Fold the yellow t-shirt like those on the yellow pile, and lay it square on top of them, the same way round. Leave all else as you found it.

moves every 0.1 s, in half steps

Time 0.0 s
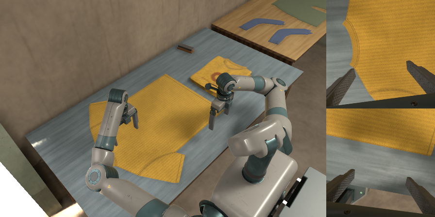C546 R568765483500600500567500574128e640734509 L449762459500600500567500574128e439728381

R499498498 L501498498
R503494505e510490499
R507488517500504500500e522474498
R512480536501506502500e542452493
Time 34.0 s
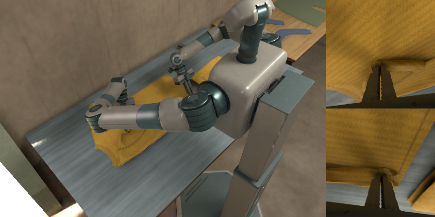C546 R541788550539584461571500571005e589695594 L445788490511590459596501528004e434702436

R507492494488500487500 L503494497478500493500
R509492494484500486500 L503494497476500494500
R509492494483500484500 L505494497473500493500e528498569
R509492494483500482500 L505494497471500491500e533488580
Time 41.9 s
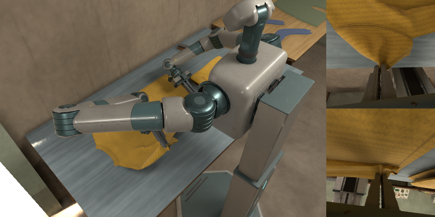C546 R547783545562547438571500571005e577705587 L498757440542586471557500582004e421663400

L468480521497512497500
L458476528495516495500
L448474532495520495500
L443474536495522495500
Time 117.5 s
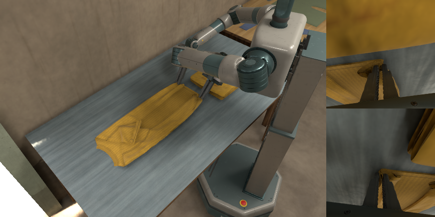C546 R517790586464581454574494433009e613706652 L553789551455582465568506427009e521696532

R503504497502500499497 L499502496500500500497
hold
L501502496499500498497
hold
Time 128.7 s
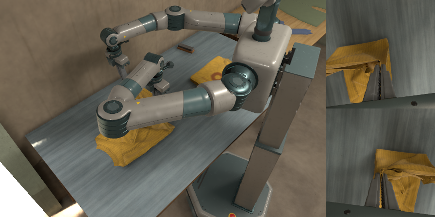C546 R446726522512599503571493429005e514659560 L490726480502599513571507430003e462651392

R507498504 L505498503
R507498504 L507498504 B501502500
R508496506 L508498506 B501503500
R508498508 L508498508 B501504501
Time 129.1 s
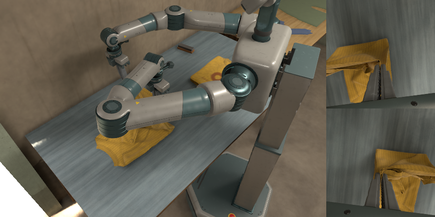C546 R446726522512599503571493429005e513659561 L490726480502599513571507430003e461651392

R511498510 L510498508 B501504501
R513498509 L513498509 B502504501
R514496513 L513498511 B502505500
R514498515 L514498513 B502506500
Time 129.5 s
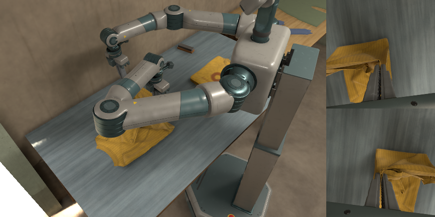C546 R446726522512599503571493430005e513659562 L490726480502599513571507430003e459651393

R514498515 L514498513 B501506501
R516498514500502500500 L516498514500502500500 B502506501
R518496514 L517498516 B502507501
R519496518 L517498518 B502508501
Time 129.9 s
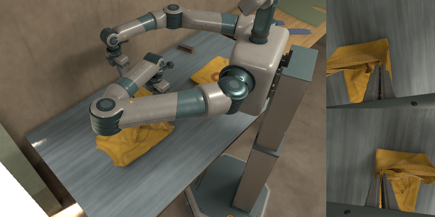C546 R446726522512599503570494429005e512659564 L490726480502599513571507430003e456651394

R520498520 L517498518 B502509501
R522498519 L519498518 B503509501
R522498521 L520498520 B503509502
R523498523 L522498521 B503510502
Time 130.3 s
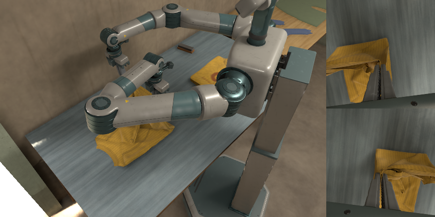C546 R446726522512599503571494429005e510659566 L490726480502599513571507430003e452651396

R523498523 L523498523 B503511501
R525498524500502500500 L525498523500502500500 B504511501
R525498524 L523498523 B504511502
R526498526 L523498525 B504512502
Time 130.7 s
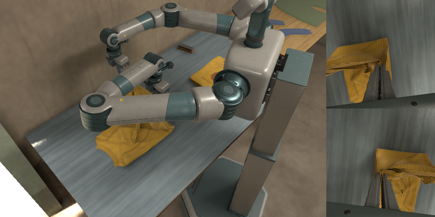C546 R446726522512599503571494429005e509659568 L490726480502599513571507430003e448650398

R526498526 L526498526 B503512502
R528496528 L527498526 B504513502
R530496529 L528498528 B504513502
R529498532500502500500 L528498528e496492547 B504513502
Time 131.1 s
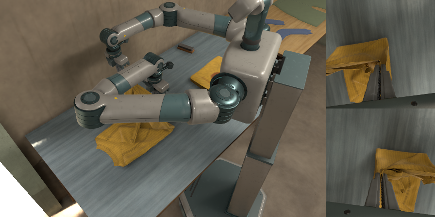C546 R446726522512599503571494430005e507659570 L490726479502599512571507430003e443650401

R528500530 L527498530500502500500 B504514502
R531498531 L529498532 B504514502
R531496531 L528498530 B504514502
R531496533 L530498529 B505515502
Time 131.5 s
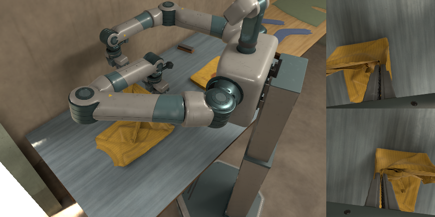C546 R446726522512599503571494430005e506659572 L489726480502599512571507430003e438648404

R534498535 L533498531 B505516502
R531500533499502498500 L531500531500502500500 B505515502
R533500533 L531498531 B505515502
R534498535 L533498533 B505516502
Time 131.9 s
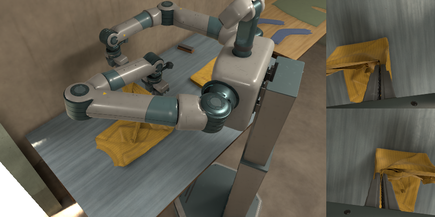C546 R446726522512599503571493429005e504659573 L489726479502599512571507430003e434648408

R534498536 L534498535 B505517502
R534496535500502500500 L533498533502502499500 B505516503
R534496535 L531498533 B505516503
R534498536 L532498535 B505517502
